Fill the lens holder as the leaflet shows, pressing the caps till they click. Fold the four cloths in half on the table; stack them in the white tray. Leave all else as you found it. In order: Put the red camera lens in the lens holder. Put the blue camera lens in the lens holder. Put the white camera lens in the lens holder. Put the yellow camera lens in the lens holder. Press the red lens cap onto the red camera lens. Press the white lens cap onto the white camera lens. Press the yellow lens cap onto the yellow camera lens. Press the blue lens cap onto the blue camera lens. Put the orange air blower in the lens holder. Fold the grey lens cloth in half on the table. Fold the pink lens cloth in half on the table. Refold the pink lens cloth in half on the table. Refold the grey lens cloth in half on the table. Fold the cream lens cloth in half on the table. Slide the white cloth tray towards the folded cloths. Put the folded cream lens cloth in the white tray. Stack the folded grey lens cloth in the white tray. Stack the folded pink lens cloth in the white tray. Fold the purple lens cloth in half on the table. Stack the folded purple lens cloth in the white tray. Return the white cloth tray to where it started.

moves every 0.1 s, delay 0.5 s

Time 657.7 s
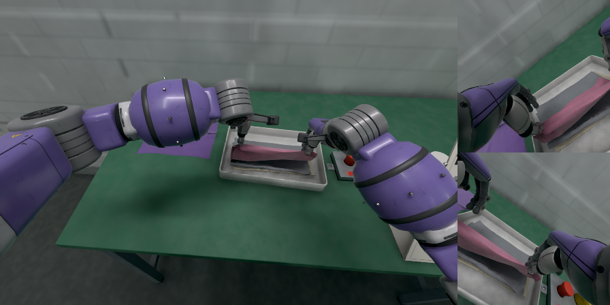C550 R554607344501600507515493599000t515543625i525549625m507551626r490543555e587581254 L508605356501600504485504401030t515476624i524431626m506431626r490460566e431558306 E512550

R503482513505500499500 L502482513505500500500
R503484514504500499500 L501484515505500499500
R502488515504500500500 L502488516504500499500
R502490518504500500500 L502490518503500499500
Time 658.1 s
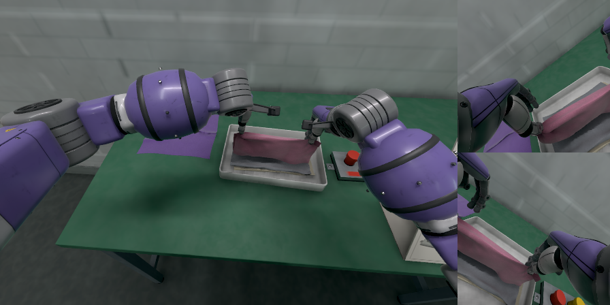C550 R555599348502599512515487598000t515543625i525549625m507551626r490543555e587579257 L509597361502599512485512402030t515476624i524431626m506431626r490460566e431556307 E512550

R502491518503500500500 L503491518503500500500e506492504
R502491518503500499500 L503491519503500500500
R503491518503500499500 L503490518504500499500
R502493515503500500500 L502492515
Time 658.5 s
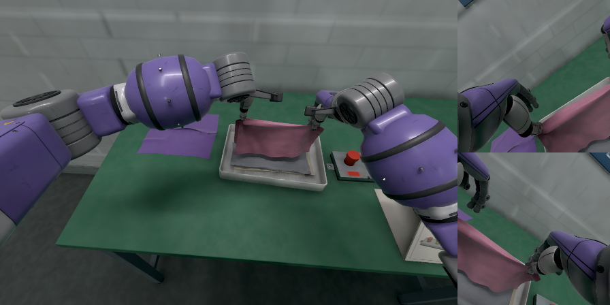C550 R557592355503598519515481597000t515543625i525549625m506551626r490543555e586577260 L510590367503598518485518403030t515476624i524431626m506431626r490460566e433553308 E512550

R501496507
L500499502
hold
hold
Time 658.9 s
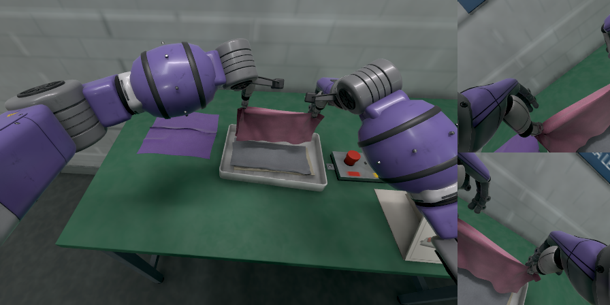C550 R558588363504597523514477596000t515543625i525549625m506551626r490543555e584574265 L511586375504597522485523404030t515476624i524431626m506431626r490460566e436550310 E512550

R500500500
hold
hold
hold
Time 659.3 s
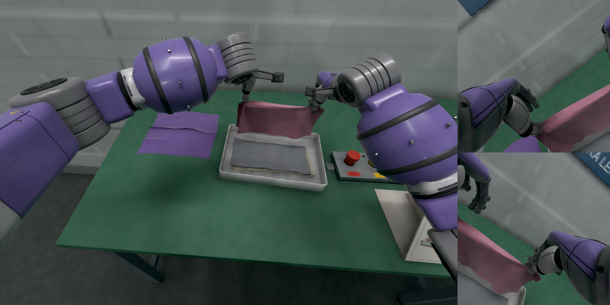C550 R558587364503597524515476596000t515543625i525549625m506551626r490543555e584574266 L511585377504597523485524404030t515476624i524431626m506431626r490460566e437550310 E512550

hold
hold
hold
hold
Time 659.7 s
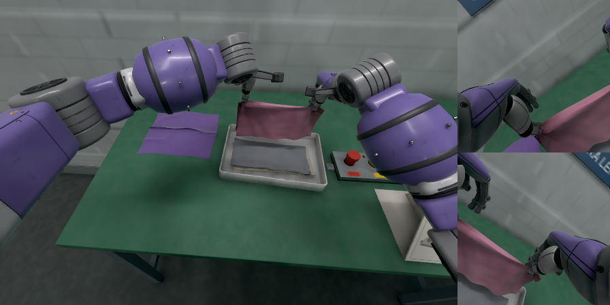C550 R558587364503597524515476596000t515543625i525549625m506551626r490543555e584574266 L511585377504597523485524404030t515476624i524431626m506431626r490460566e437550310 E512550

hold
hold
hold
hold
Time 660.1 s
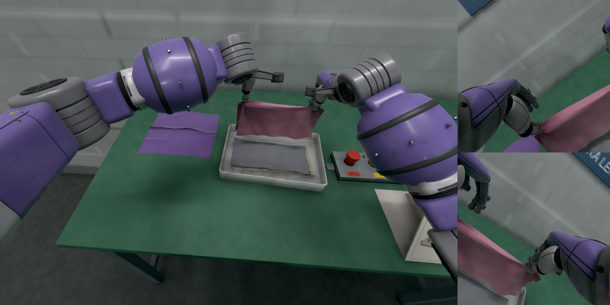C550 R558587364503597524515476596000t515543625i525549625m506551626r490543555e584574266 L511585377504597523485524404030t515476624i524431626m506431626r490460566e437550310 E512550

hold
hold
hold
hold
